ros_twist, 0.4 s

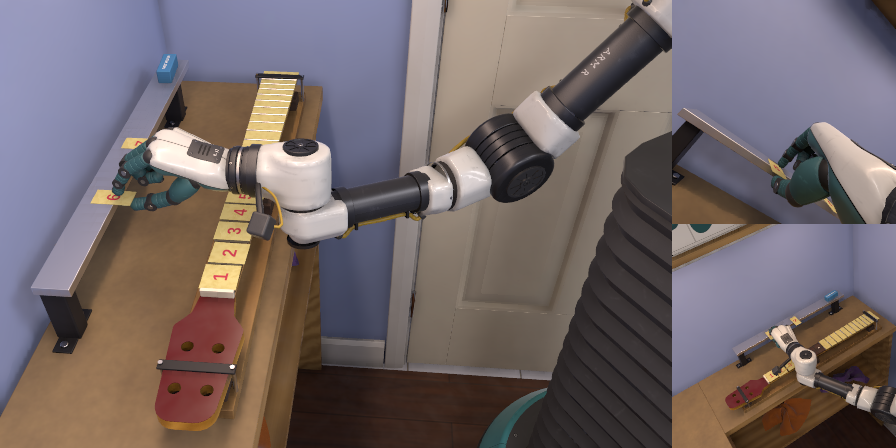R 700 -422 86, 65 -45 -62, 51 -35 79, 4, tips 15 33 124, 15 61 125, 6 44 74, -10 40 66, -22 39 60. Base. Camera 800 279 617, -37 -65 -66, -87 50 0

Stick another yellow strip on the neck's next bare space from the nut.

twist: {linear: {x: 0.000, y: 0.000, z: 0.000}, angular: {x: 0.00, y: 0.00, z: 0.00}}
gripper: {position: 0.000}
thumb: {thumb_x: 0.000, thumb_y: 0.013, thumb_z: 0.000}
index: {index_x: 0.003, index_y: -0.014, index_z: 0.001}
middle: {middle_x: 0.000, middle_y: 0.000, middle_z: 0.000}
ring: {ring_x: 0.000, ring_y: 0.000, ring_z: 0.000}
little: {little_x: 0.000, little_y: 0.000, little_z: 0.000}
cmd_vel: {linear: {x: 0.000, y: 0.000}, angular: {z: 0.000}}
